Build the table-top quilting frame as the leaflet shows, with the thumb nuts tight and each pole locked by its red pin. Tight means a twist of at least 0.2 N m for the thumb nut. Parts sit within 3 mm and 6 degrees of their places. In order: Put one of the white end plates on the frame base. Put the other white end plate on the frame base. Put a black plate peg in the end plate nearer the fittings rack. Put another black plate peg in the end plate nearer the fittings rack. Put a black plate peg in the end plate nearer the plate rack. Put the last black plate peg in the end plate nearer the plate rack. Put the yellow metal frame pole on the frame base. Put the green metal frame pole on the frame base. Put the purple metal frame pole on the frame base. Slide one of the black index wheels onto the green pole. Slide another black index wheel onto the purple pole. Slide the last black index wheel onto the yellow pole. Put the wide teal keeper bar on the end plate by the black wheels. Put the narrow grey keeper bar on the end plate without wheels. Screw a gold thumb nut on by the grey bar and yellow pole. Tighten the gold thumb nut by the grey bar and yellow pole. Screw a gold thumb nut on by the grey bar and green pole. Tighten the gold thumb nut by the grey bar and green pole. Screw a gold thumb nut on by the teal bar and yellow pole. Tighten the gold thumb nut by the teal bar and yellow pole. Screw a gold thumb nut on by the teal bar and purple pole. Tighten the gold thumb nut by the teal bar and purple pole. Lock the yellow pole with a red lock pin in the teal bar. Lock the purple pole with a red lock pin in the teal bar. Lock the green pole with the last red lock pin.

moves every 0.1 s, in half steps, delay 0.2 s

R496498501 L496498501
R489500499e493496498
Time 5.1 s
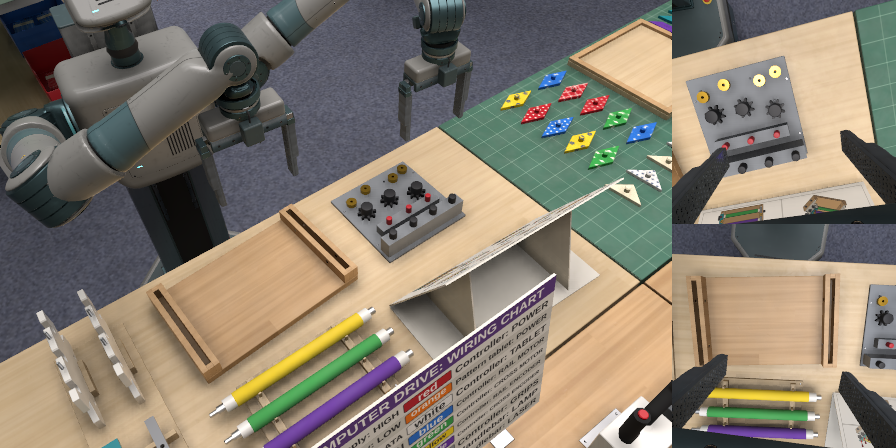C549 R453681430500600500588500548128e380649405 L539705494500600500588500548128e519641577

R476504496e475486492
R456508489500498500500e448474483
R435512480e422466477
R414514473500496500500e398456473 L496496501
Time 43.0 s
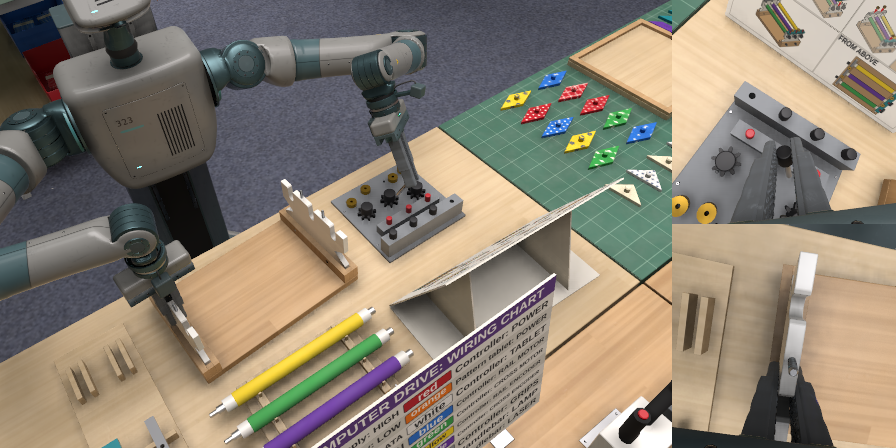C549 R405741401500600500579501562012e323676381 L528733478530588464473471408016e532710576

L442508507504474538500e505486488
L441508505502474539500
L441508505502476539500
L441506503502476539500
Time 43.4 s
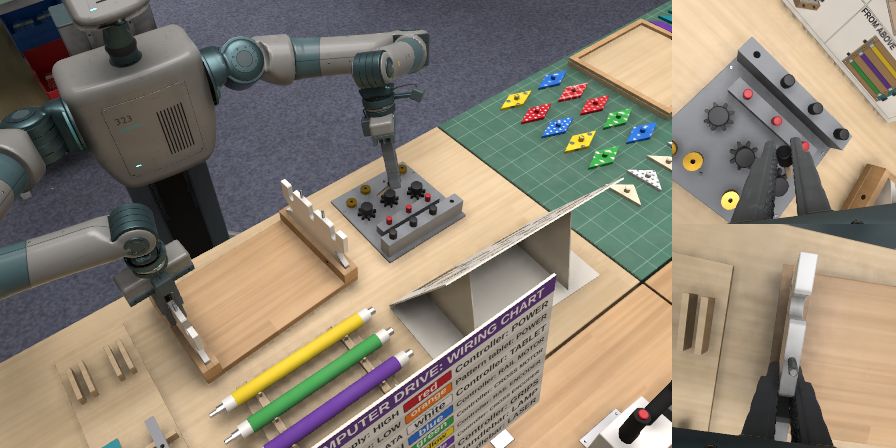C549 R405741401500600499579500562012e323676380 L518735479515594469494469405016e534708573

L439504503504476538500
L439504503504474538500
L439504503503474536500
L439504503501474537500
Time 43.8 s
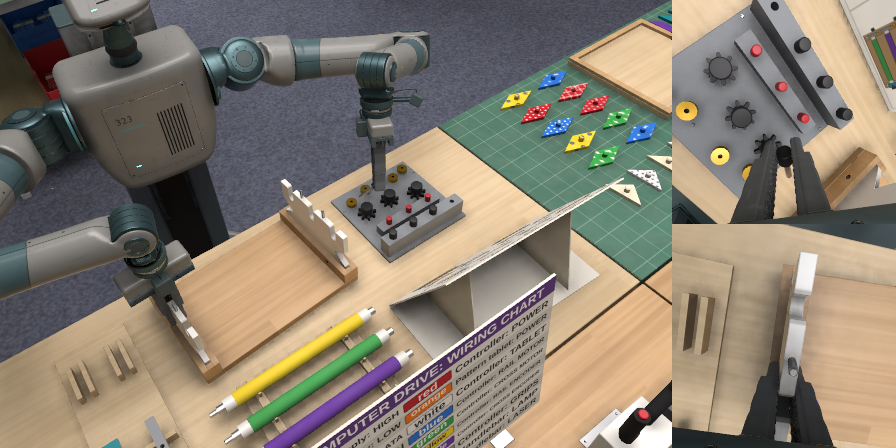C549 R405741401500600500579500562012e323676380 L509736479499596471514471405016e534708572

L439502503502476539500
L440502501502476539500
L440502501504474538500
L441500503504474538500
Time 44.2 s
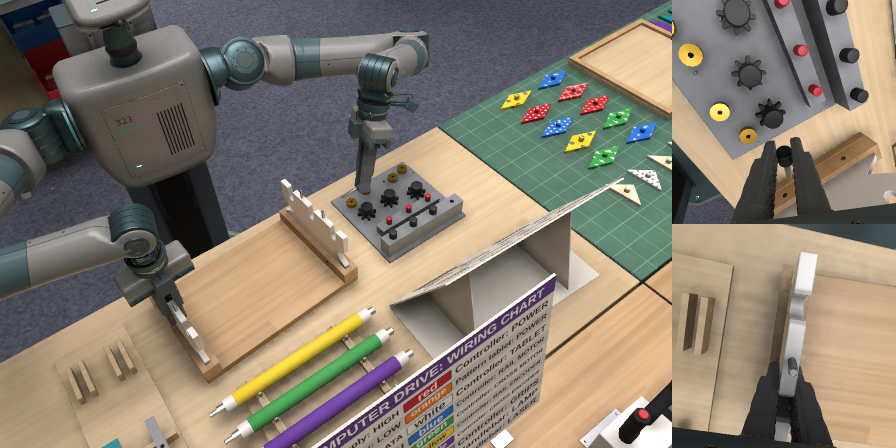C549 R405741401500600500579500562012e323676380 L499737480483594471533478408016e533709573

L443500502501474537500e492496527
L442500501501476537500
L449504501503478534500
L453506502502480531500
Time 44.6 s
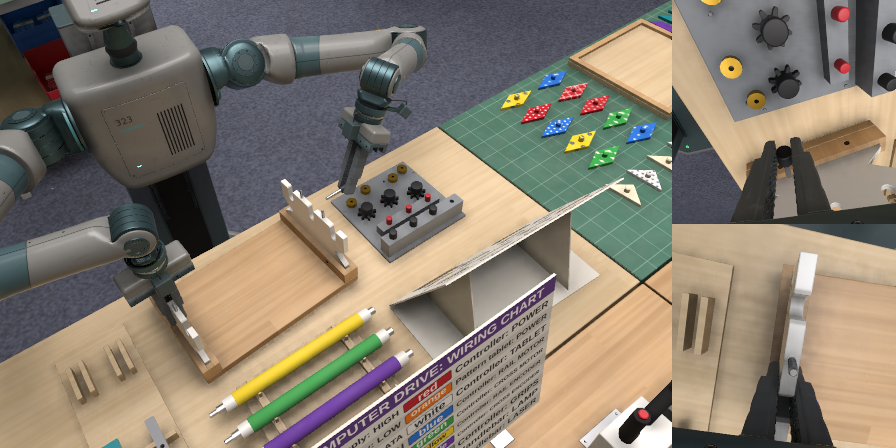C549 R405741401500600500579500562012e323676380 L489738480467589469550488414016e532708577

L466516503502486522500
L476526502500490515500
L486538504
L491546504499498504500
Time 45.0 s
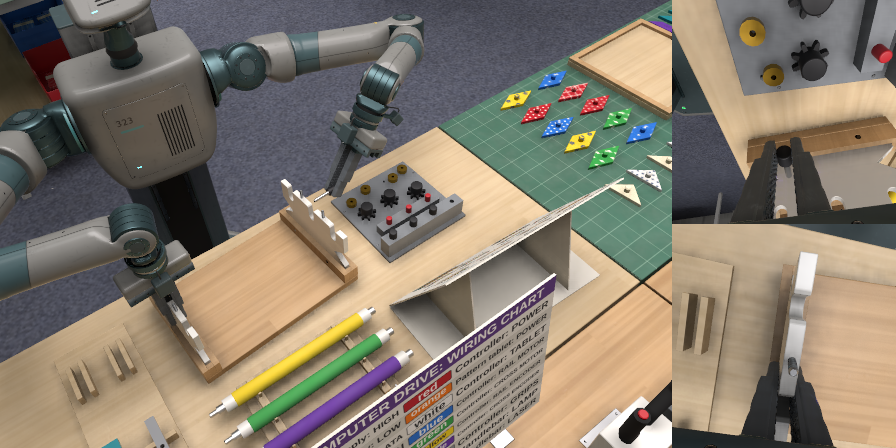C549 R405741401500600500579500562012e323677381 L482740479457583466560499420016e531704582

L495552503
L497554503
L498550501
L498540501
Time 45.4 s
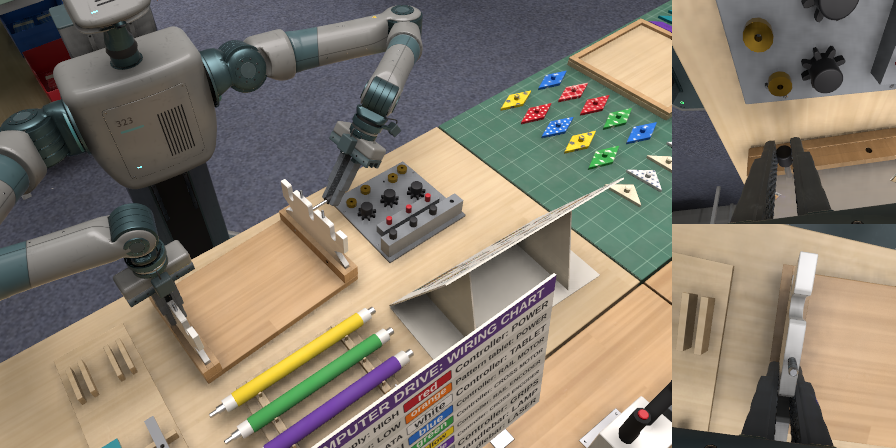C549 R405741401500600500579500562012e323677381 L481748480454582465561500421016e530701586

L498526501
hold
hold
hold
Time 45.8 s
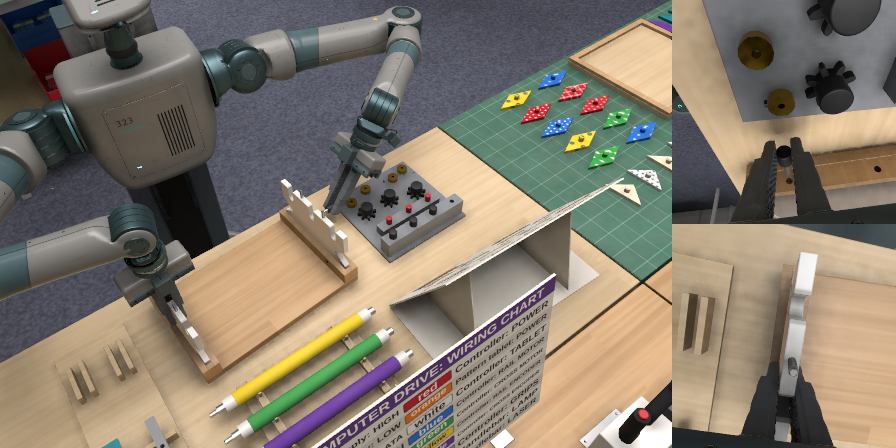C549 R405741401500600500579500562012e323677381 L481754479454582465562500421016e530702586

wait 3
L497496503
hold
L497496505
hold
hold
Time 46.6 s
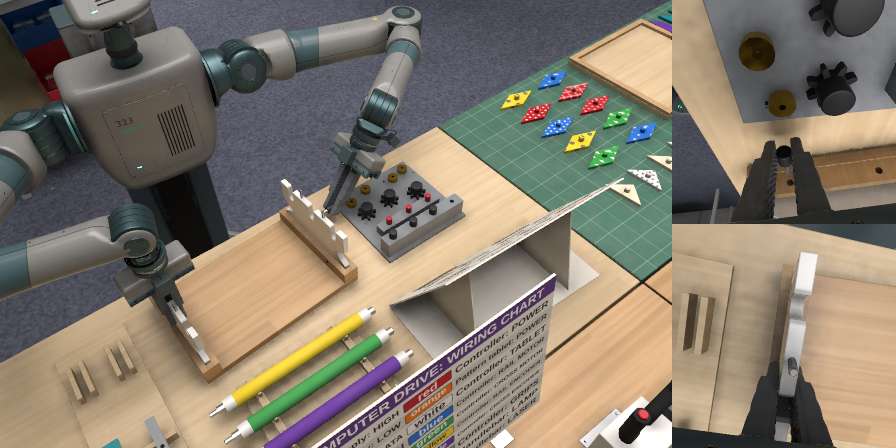C549 R405741401500600500579500562012e323677381 L481754479455582465562500421016e530702586

hold
L493496498
L490496494
L485496491
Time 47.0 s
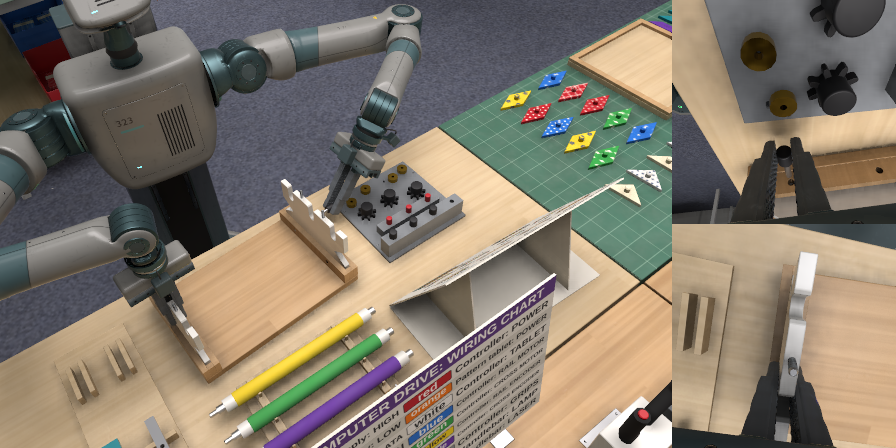C549 R405741401500600500579500562012e323677381 L481754480455582465562500421016e530701587

L485498491
L486498493
L486498495
L491498496
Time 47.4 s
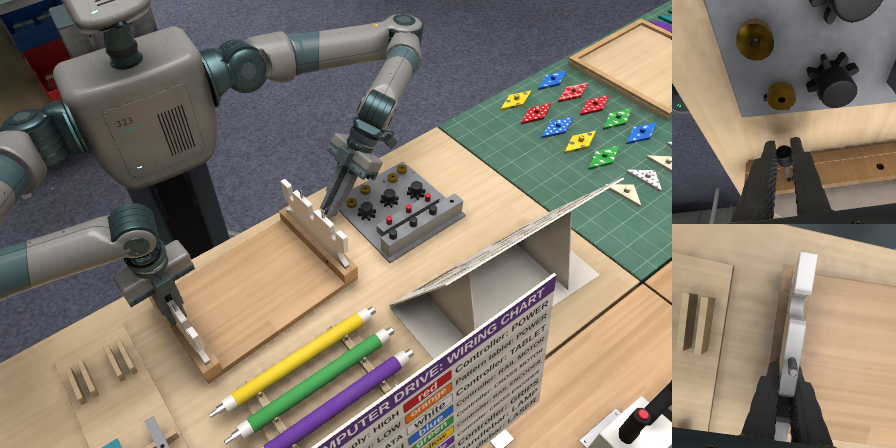C549 R405741401500600500579500562012e323677381 L479754478455582465562500421016e530706584

hold
L496498501
hold
hold
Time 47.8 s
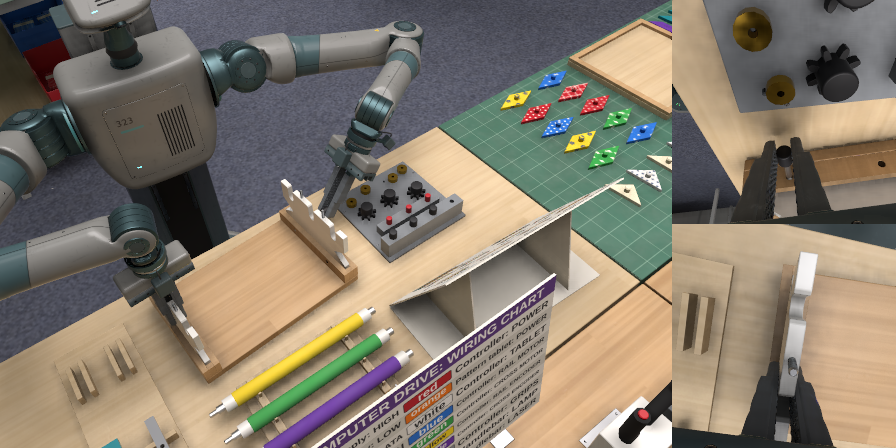C549 R405741401500600500579500562012e323677381 L478754477455582465562500421016e530710583

hold
L495498497
L492496494
L490496492
L490498492
L490498494
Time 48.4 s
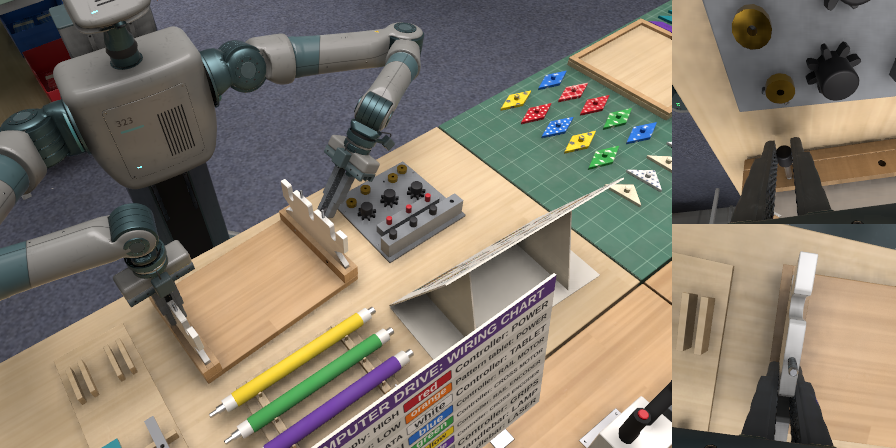C549 R405741401500600500579500562012e323677381 L477754477455582465562500421016e530711582

hold
hold
hold
L496498499
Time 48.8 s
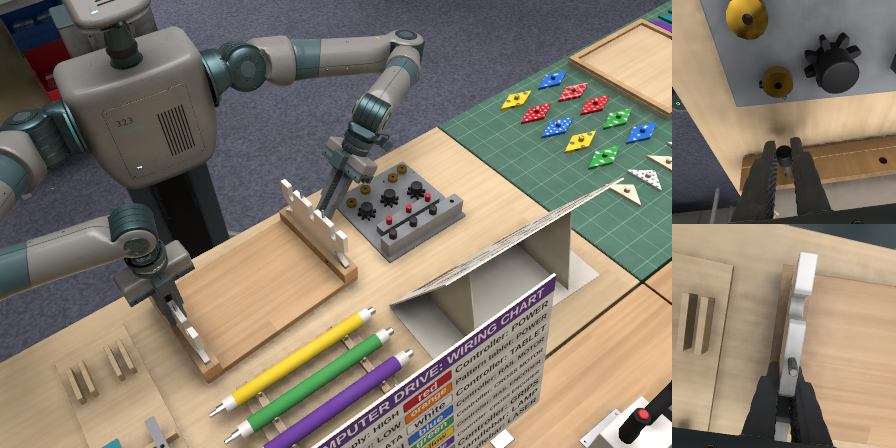C549 R405741401500600500579500562012e323677381 L476754476455582465561500421016e530714579

L493496496
L490496494
L488496493
L488496493
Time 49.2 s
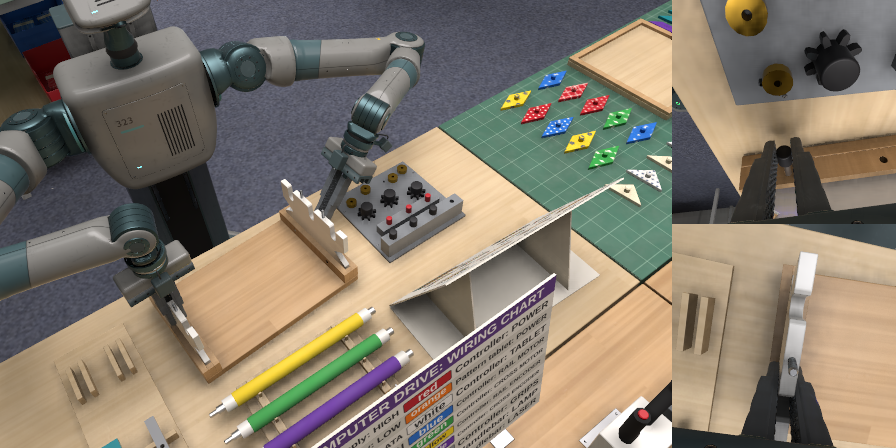C549 R405741401500600500579500562012e323677381 L476754475455582465561500421016e531715579

L488496493
L490496494
hold
hold
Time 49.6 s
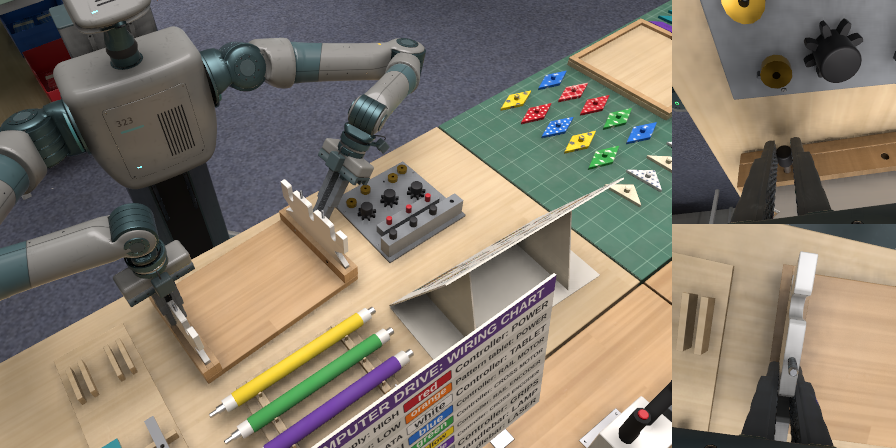C549 R405741401500600500579501562012e323677381 L474754474455582465561500421016e531718576

hold
L493496498
L490496494
L486496493
L486496493
